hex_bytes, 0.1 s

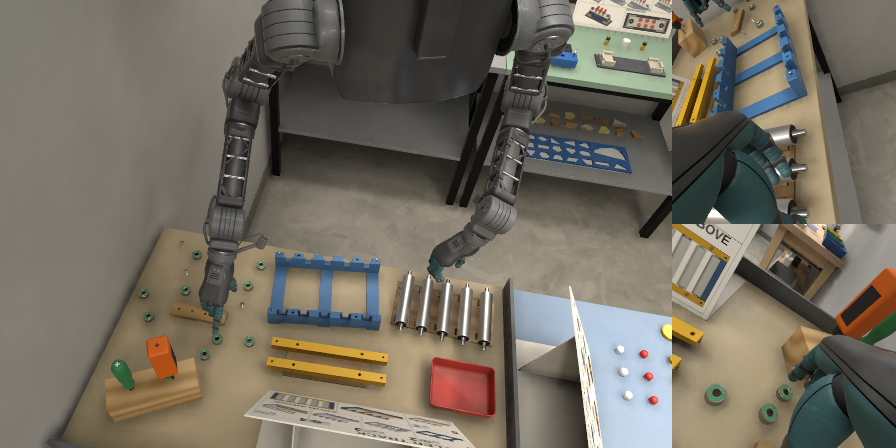R -198 1123 639, 1 100 1, -26 1 -96, 72, tips 15 -12 123, 16 105 124, 6 44 75, -10 40 66. L 359 1131 787, 20 98 4, 95 -21 25, 39, tips 15 -20 125, 21 -74 125, 4 -74 126, -12 -75 122. Base. Camera 1211, 5 78 63, 100 -6 0

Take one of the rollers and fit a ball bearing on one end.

800800800800800800404800800800800800800800800800800800800800800800800800800968800800800800800800800800800800800800800800787
